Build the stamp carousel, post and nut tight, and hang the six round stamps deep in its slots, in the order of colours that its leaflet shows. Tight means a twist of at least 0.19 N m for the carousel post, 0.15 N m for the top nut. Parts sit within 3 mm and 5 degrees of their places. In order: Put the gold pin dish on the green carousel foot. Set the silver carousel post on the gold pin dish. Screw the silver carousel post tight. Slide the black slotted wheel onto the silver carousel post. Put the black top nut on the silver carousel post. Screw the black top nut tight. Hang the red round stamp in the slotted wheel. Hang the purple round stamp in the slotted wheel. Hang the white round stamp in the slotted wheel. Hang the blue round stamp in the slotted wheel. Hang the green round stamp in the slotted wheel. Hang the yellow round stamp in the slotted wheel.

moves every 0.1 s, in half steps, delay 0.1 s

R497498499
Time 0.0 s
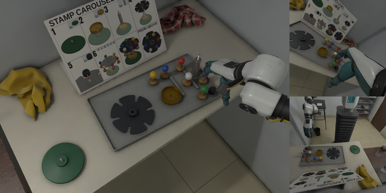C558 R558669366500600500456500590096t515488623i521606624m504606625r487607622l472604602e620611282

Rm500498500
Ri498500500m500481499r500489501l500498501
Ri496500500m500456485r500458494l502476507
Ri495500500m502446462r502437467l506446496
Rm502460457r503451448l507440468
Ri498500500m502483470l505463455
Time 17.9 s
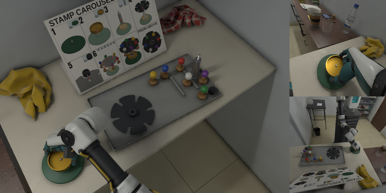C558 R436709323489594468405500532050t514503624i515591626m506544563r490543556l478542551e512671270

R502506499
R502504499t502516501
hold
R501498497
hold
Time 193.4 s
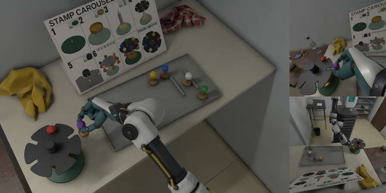C558 R456681340427559464456500590010t515529624i515563625m507545563r490543556l478542551e545673270

R474496476
R464496469
R464498471
R465500480502496499500
R466502492502492499500
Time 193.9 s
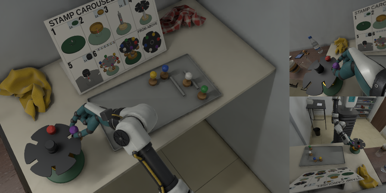C558 R451681336427559464456500590010t515529624i515563625m507545563r490543556l478542551e538674264

R463500506500484500500
R461498517500476500500
R459496521500472500500
R456496517500472500500
R456498510500472500500
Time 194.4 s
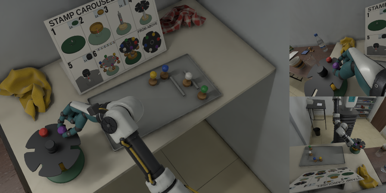C558 R441681337434559454443500582010t515529624i515563625m507545563r490543556l478542551e530670273

R459498504500474500500
R472500497500482500500
R482500495500490500500
R492502496
hold
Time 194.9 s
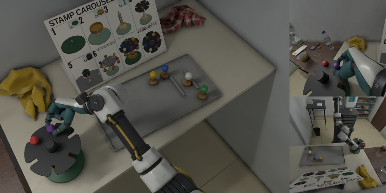C558 R433682338443558442428500570010t515529624i515563625m507545563r490543556l478542551e522663282

R499500496502500499500
hold
hold
hold
R499500498
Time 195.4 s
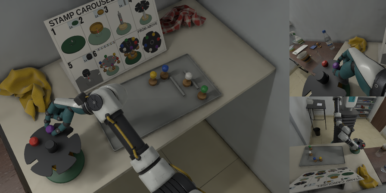C558 R433683338444559442428500569010t515529624i515563625m507545563r490543556l478542551e521662282

R499504496
R499504496
hold
hold
R502504496t500507498i501492498
Rt499500500i500500501
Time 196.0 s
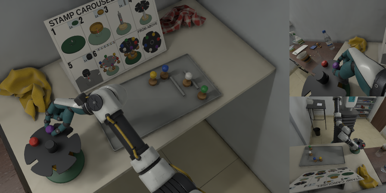C558 R433683338444559442428500569010t516529624i515563625m507545563r490543556l478542551e521662282

Rt500498500i500502500
R501504494t500496500i500504500
Rt500489500i500512499m500500502r500499502l500499501
Rt498486500i499515499m500499506r500496504l501498505
Rt497486500i499516499r500499505l500499503
